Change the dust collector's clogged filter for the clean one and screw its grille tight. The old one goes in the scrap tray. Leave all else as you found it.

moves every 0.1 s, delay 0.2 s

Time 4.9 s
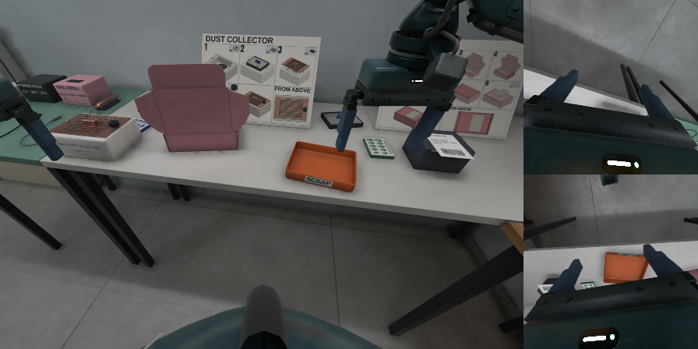C542 R548550326501600502400500501110e610517287 L396554322502600505400502503110e374508254 E500542

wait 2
B500501500
B501502500
B501504499
B502507499
B502509499
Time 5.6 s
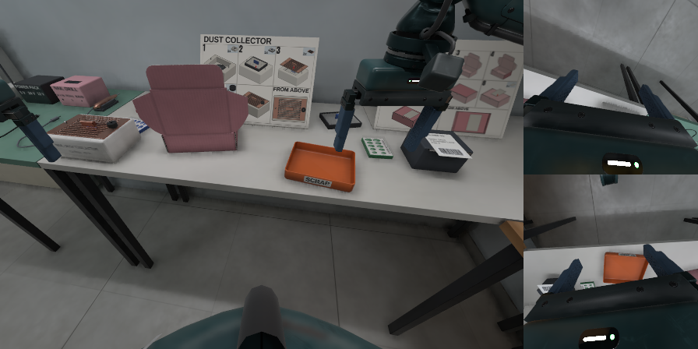C542 R547550327500600502400500500110e609517288 L395554321502600505400502502110e374508253 E500542

B503511499
B503513498
B504515498
B504516498
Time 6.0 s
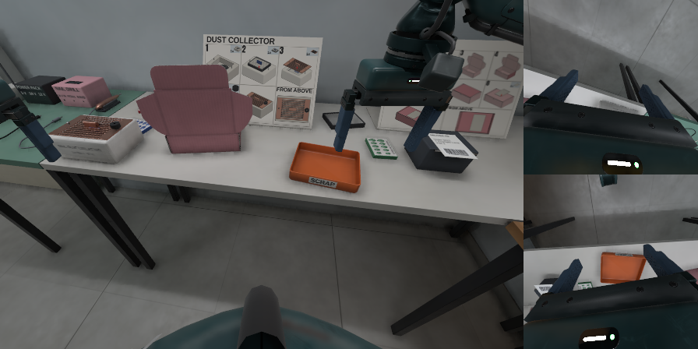C542 R545551326500600502400500499110e609518288 L393555318502600505400502501110e374509249 E500542

B505518497
B505520497
B506522497
B506524497
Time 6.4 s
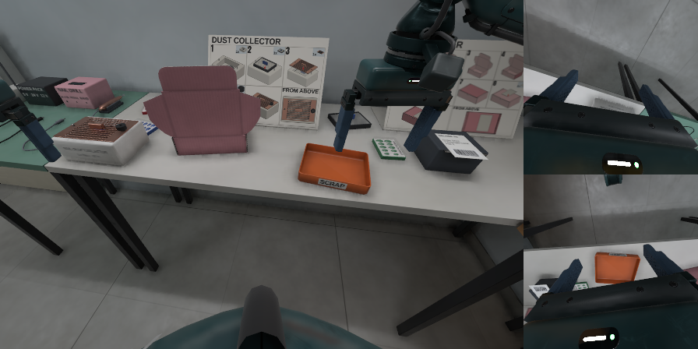C542 R547551327500600502400500500110e610518289 L395555322502600505400502502110e375509253 E500542

B507526496
B507527496
B508528496
B508530496
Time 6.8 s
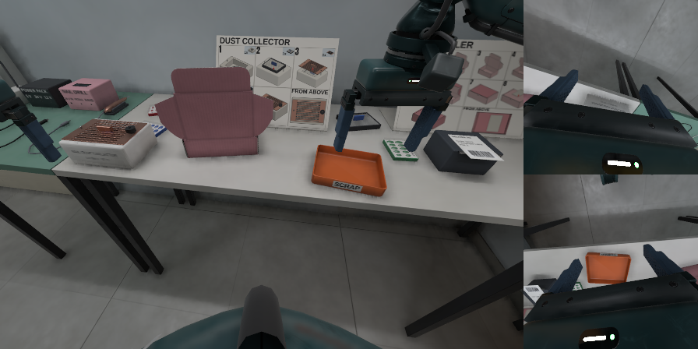C542 R547552325500600502400500501110e610519286 L395556320502600505400502503110e374510252 E500542

B509532496
B509533496
B509534495
B509535495
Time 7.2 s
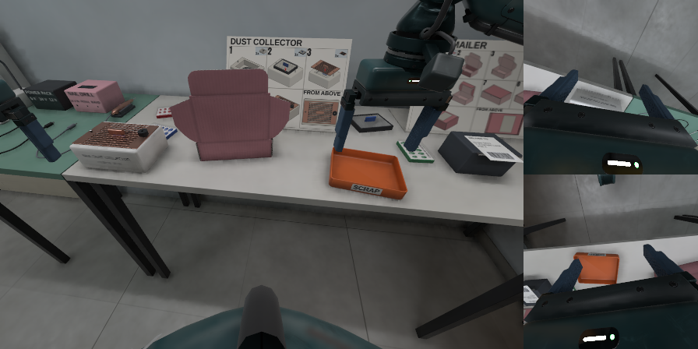C542 R547549325501600502400500501110e611516286 L395553321502600505400502503110e375507252 E500542

B510536495
B510537495
B510538495
B510539495
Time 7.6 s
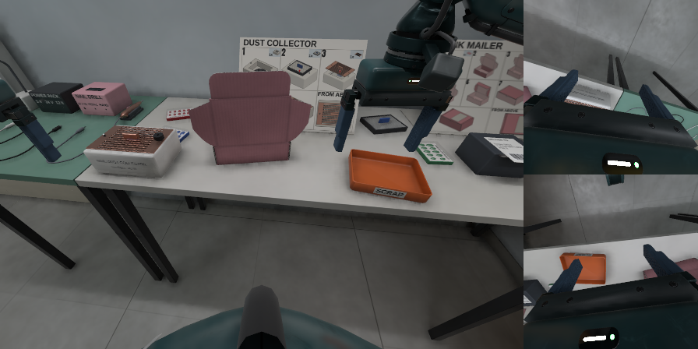C542 R545551327501600502400501501110e609517288 L393555322502600505400502503110e373508253 E500542

B511540495
B511541494
B511541494
B511541494
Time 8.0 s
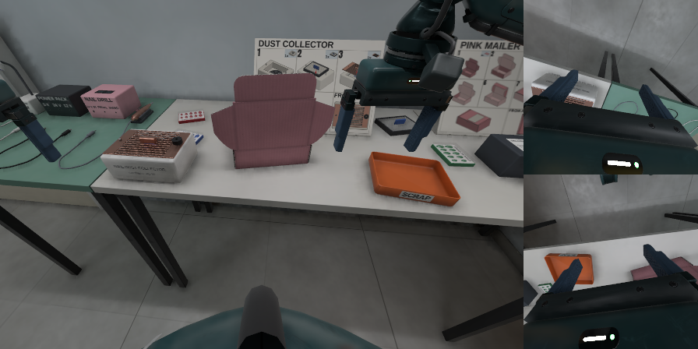C542 R545551328500600502400500500110e610518289 L393556322502600505400502502110e374509252 E500542

B511542494
B511542494
B511542495
B511541495
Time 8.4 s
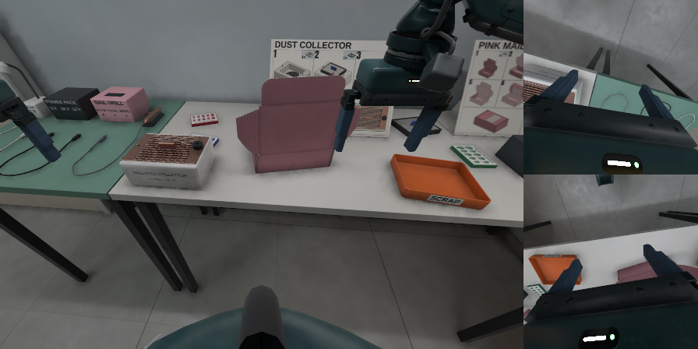C542 R545550327500600502400500501110e609517288 L393555322502600505400502503110e374508253 E500542

B511541494
B511542494
B511541494
B511541495
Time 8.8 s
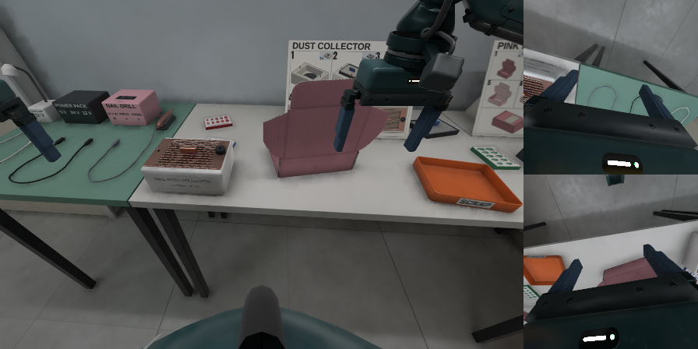C543 R542554327500600502400500501110e606520288 L390558322502600505400502502110e371511253 E500542

B511540495
B510539495
B510539494
B510538494
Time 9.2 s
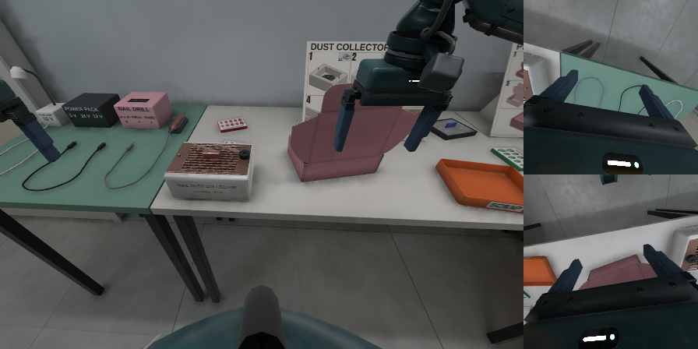C542 R549550324501600502400501501110e613516285 L397554319502600505400502503110e377507250 E500542

B510537495
B510536496
B509535495
B509533495
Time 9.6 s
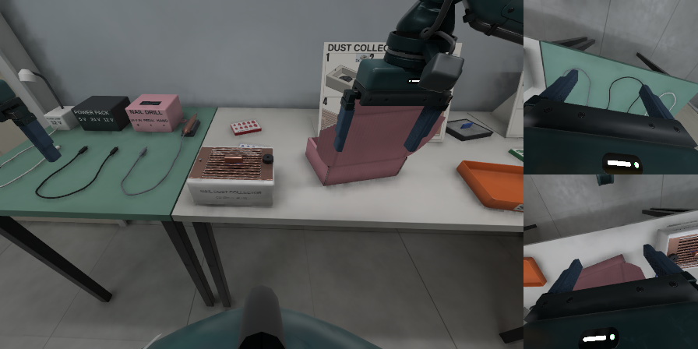C542 R544553325501600502400501503110e607520284 L391558323502600505400502505110e371511254 E500542

B509532495
B508531496
B508530496
B507528496
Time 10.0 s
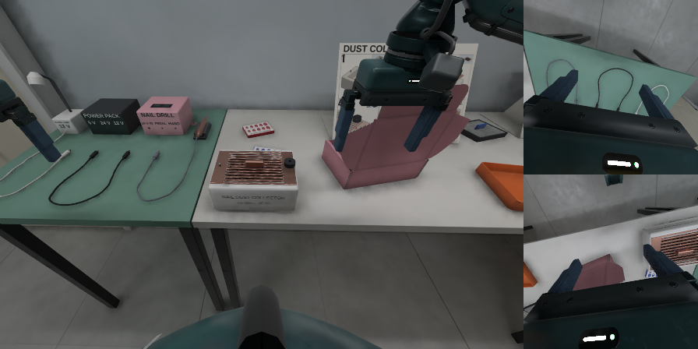C542 R544551327501600502400500501110e608517288 L392555323502600505400502503110e372508254 E500542

B507527497
B507525497
B506523497
B505521497
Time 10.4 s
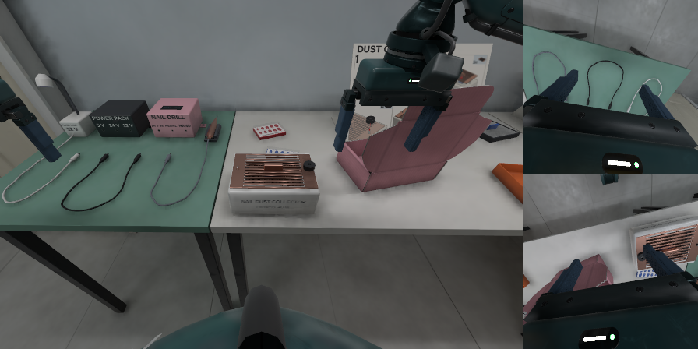C542 R546551327500600502400500500110e610518288 L394555321502600505400502502110e374509253 E500542

B505520497
B505518497
B505516498
B504514498
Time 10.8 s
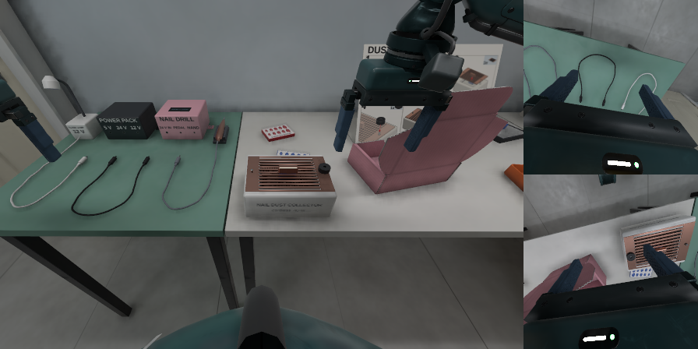C541 R548548329501600502400501500110e612514290 L396552323502600505400502502110e376506254 E500542

B503512498
B502510499
B502508499
B502506499
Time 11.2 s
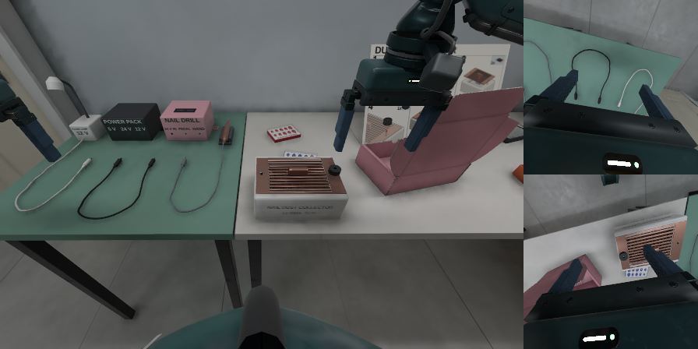C543 R546553326501600502400501500110e609520288 L394557320502600505400502502110e374511252 E500542

hold
B500501500
hold
hold
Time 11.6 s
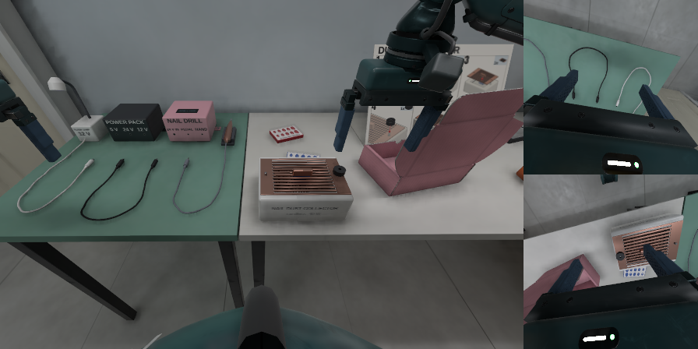C543 R548552326501600502400501502110e610519287 L396557323502600505400502504110e374510255 E500542

hold
R495505510500500500460
R490509520500500500460
R488511526500500500460
R489511524500501500460
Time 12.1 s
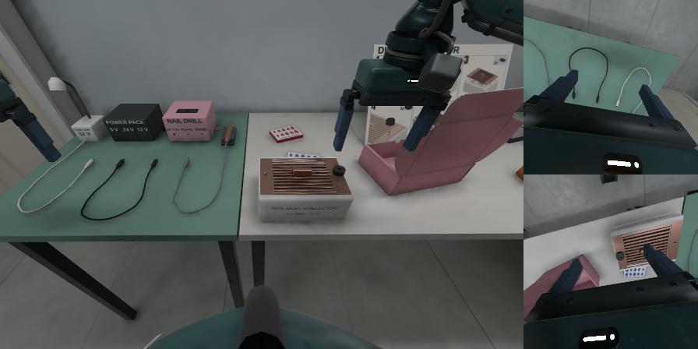C543 R548553327500600502400500502110e609519288 L396556323502600505400502504110e374510255 E500542

R494512517500500500460
R499514511500500500462
R502515507
R502514506
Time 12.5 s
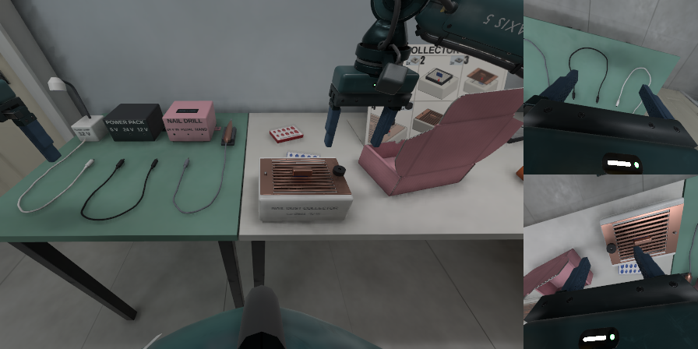C543 R544558337501600501400501502073e604521293 L396557323502600505400502504110e374510255 E500542

R502514506
R502514507
R503514507
R502514506
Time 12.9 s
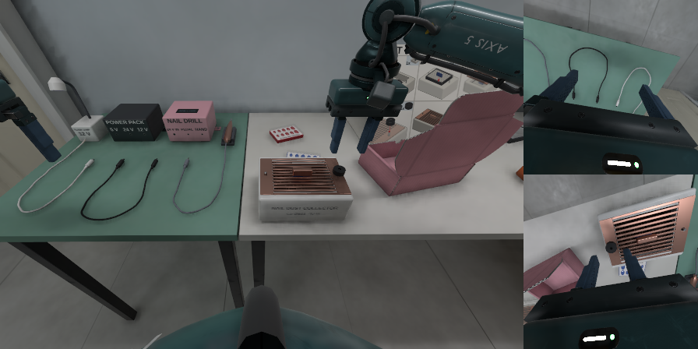C543 R544564340501600501400501502044e604524294 L396556323502600505400502504110e374510255 E500542

R501509503
hold
R500500500
hold
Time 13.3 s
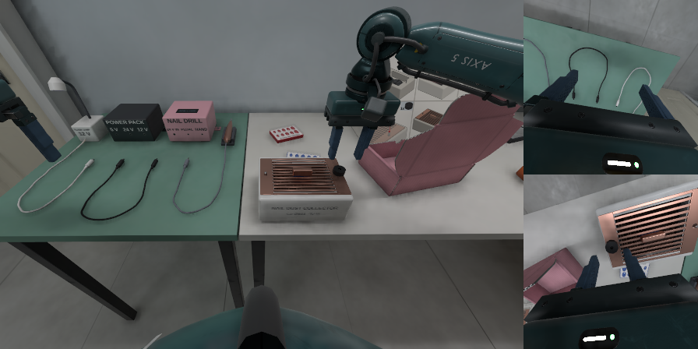C543 R545569342501600501400500502044e604527295 L396557323502600505400502504110e374510255 E500542

hold
R500502499
R499505498
R499506498
R500506499501500500500
R500505499
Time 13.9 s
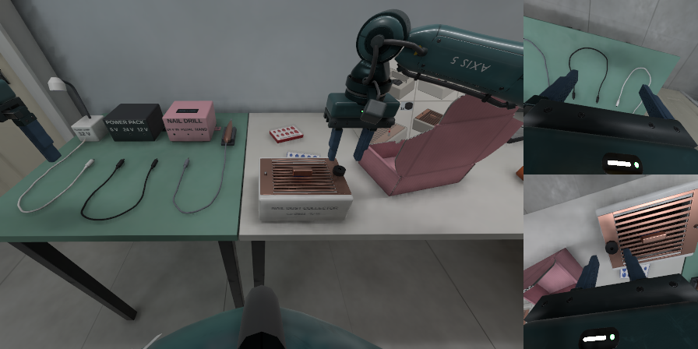C543 R545570342501600501400501502044e604527295 L396557323502600505400502504110e374510255 E500542

R499505498
R499506498
R499506499
R500506500
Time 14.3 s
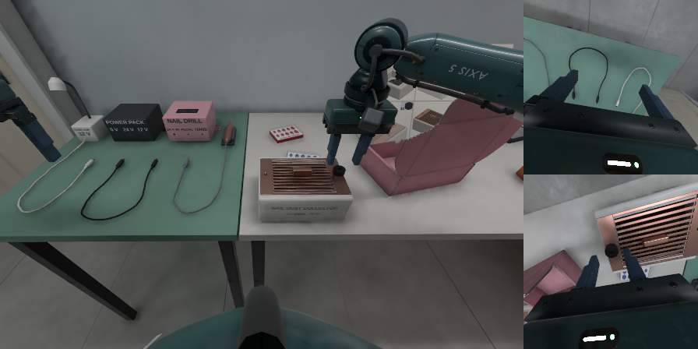C543 R545573341501600502400501502044e605528294 L396556323502600505400502504110e374510255 E500542

R500505500e499497500
R500505500e499497500
R500505501e499501501
R500506501
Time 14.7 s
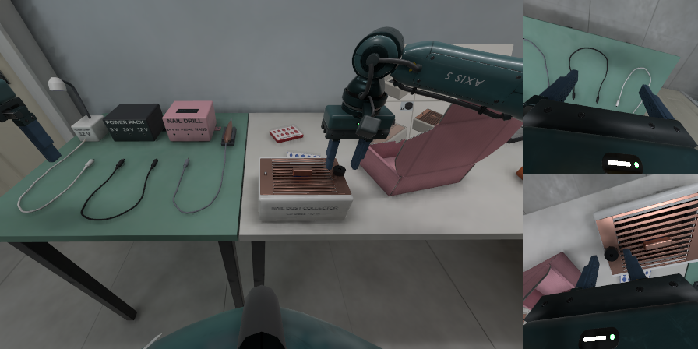C543 R545575341501600502400501502044e605528294 L396557323502600505400502504110e374510255 E500542

R500506500
R500506499
R500506499
R500505500
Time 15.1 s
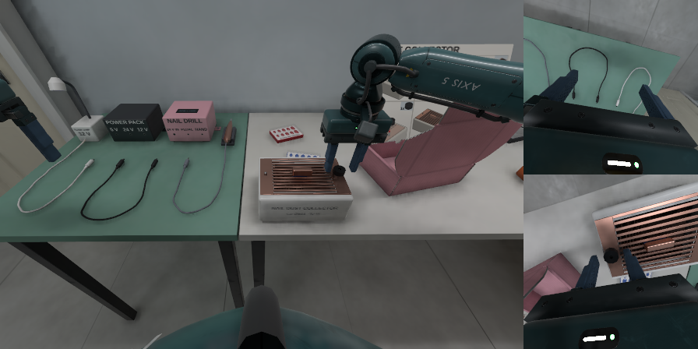C543 R545578341501600502400501502044e605529294 L396556323502600505400502504110e374510255 E500542

R500505500
hold
hold
R500500500
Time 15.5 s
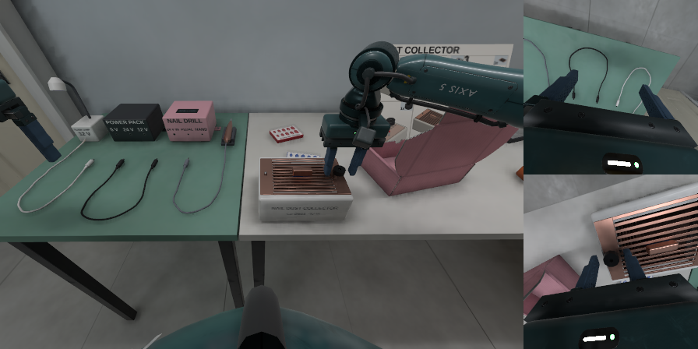C543 R545580341501600502400501502044e605530294 L396557323502600505400502504110e374510255 E500542

hold
R500500500500500500492
hold
R499500500500500500460
hold
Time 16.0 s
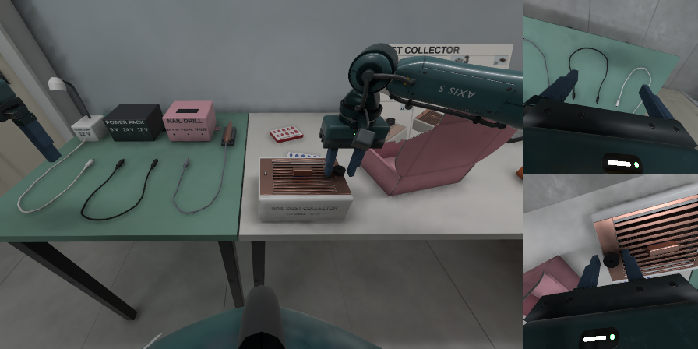C543 R545580341501600502400501502036e605530294 L396557323502600505400502504110e374510255 E500542

hold
hold
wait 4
R500500500500496500500
R500500500500492500500
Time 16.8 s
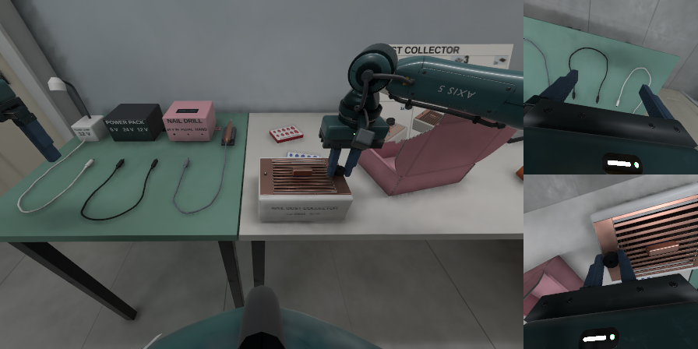C543 R544580341501600502400501502026e605530294 L396556323502600505400502504110e374510255 E500542

R500500500500490500500
R499500500500490500500
R499500501500491500500
R499500501500491500500
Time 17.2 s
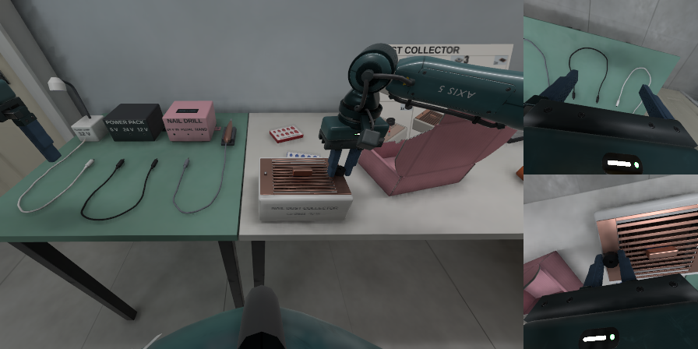C543 R544580341500600502400501492026e605531294 L396556323502600505400502504110e374510255 E500542

R499500500500490500500
R499500500500490500500
R499500500500490499500
R499500500500490499500
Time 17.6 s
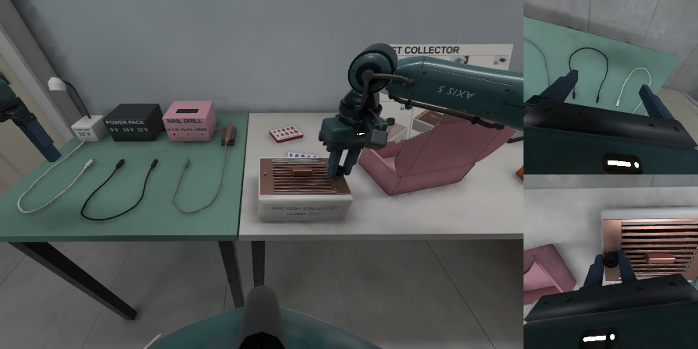C543 R544580341500600502402501478026e605531295 L396556323502600505400502504110e374510255 E500542

R499500500500491500500
R499500500500491500500
R499500500500490500500
R499500500500490500500
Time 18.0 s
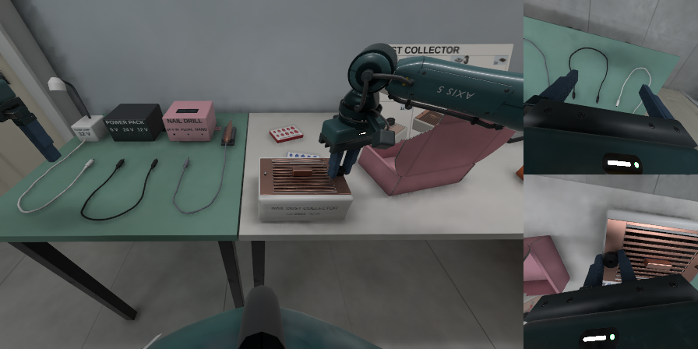C543 R544580341500600502406501465026e605531295 L396556323502600505400502504110e374510255 E500542

R498500500500490500500
R498500500500490500500
R498500500500491500500
R498500500500491500500
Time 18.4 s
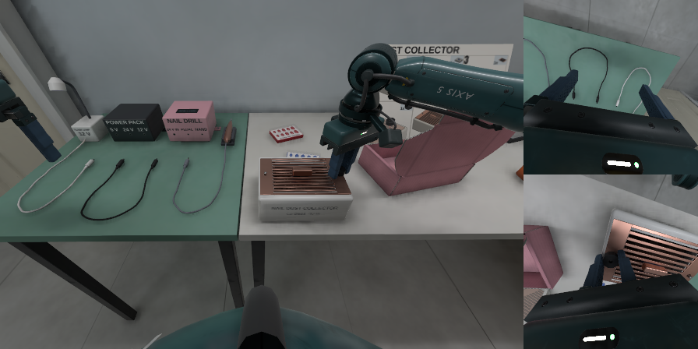C543 R543580341500600502412501452026e605532295 L396556323502600505400502504110e374510255 E500542

hold
hold
hold
R499500500500499500506
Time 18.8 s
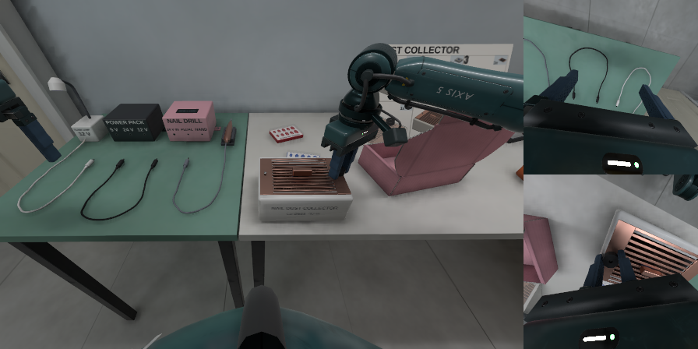C543 R543580341500600502417501444026e605532295 L396556323502600505400502504110e374510255 E500542

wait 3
R499500499
hold
hold
R500500500500500500515
hold
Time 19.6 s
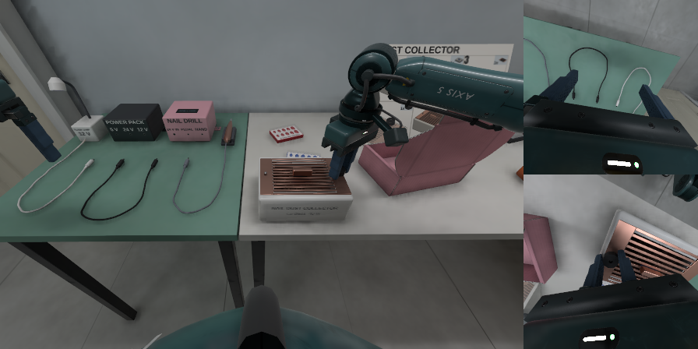C543 R543580340500600502418501443026e605532295 L396557323502600505400502504110e374510255 E500542

hold
hold
hold
hold
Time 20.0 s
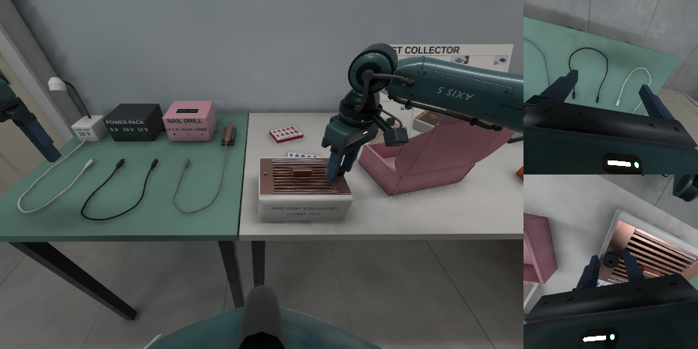C543 R543580340500600502418501443041e605532295 L396557323502600505400502504110e374510255 E500542

R500500500500513500500
R500500500500537500500
R500500500500555500500
R500500500500561500500
R500500500501562500500
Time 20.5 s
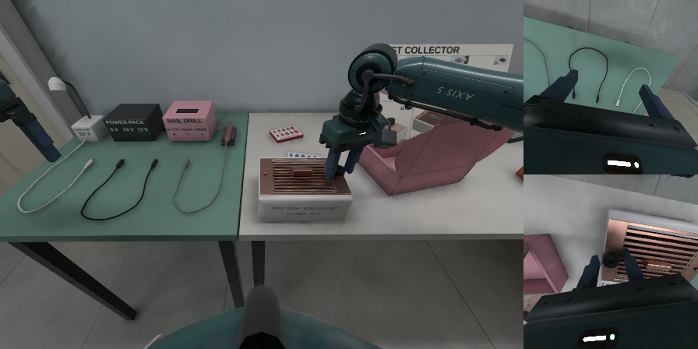C543 R544580341500600502403501474041e605532295 L396556323502600505400502504110e374510255 E500542

R500500500501562500500
R500500500500561501500
R500500501500561501500
R500500500500561500500
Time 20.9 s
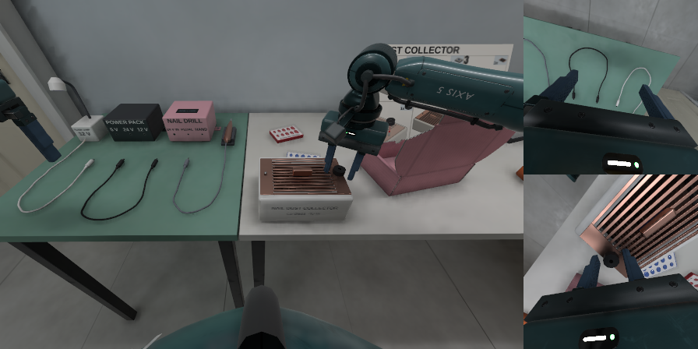C543 R546580341502600502420501560041e605532295 L396556323502600505400502504110e374510255 E500542

R500500500500561500500
R500500500501561500500
R500500500501562500500
R500500499500561501500
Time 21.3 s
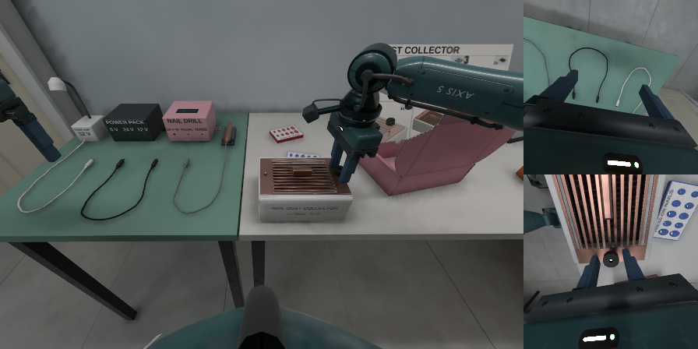C543 R547580339502600500496500600041e605531295 L396557323502600505400502504110e374510255 E500542

R500500500500561501500
R500500500500548500500
R500500500500525500500
hold
